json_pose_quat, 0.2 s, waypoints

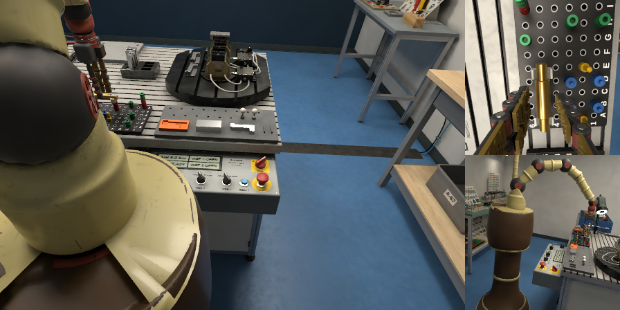R 712 112 998, -1 0 -100, -97 23 0, 35. Base. Camera -250 -154 1505, 72 -18 -67, -21 -98 4
{"arm": {"position": [0.712, 0.112, 0.998], "rotation": [0.003, 0.621, -0.784, 0.000], "gripper": 0.035}, "base": [0.000, 0.000, 0.000]}

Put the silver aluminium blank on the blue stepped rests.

{"arm": {"position": [0.698, 0.095, 1.008], "rotation": [-0.001, 0.621, -0.784, 0.001], "gripper": 0.053}}
